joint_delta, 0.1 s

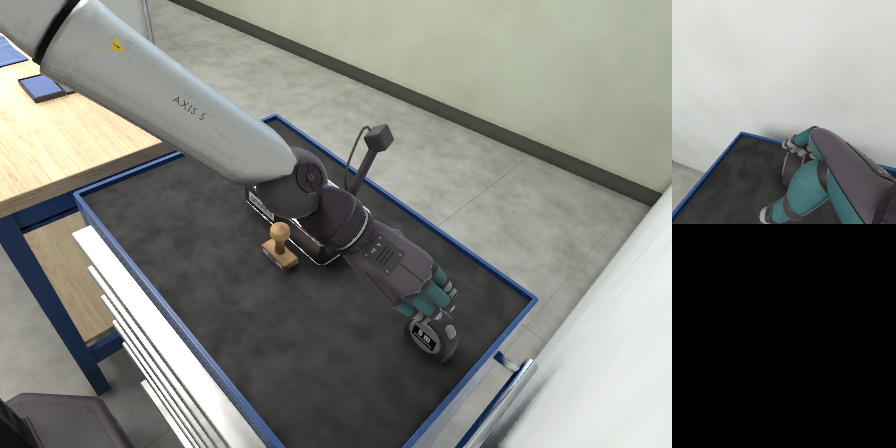R joints -68 67 -20 63 -36 6 115, 489 644 109, -1 61 -79, 100 1 0, 88, tips 15 -5 124, 21 97 127, 4 99 125, -12 99 122, -28 99 105. Torso joints 880. Camera 649 261 573, -45 54 -71, 69 71 10

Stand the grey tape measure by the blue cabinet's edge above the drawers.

R545489516520492473474498t500501500i500502499m500499500r500499500l500500500
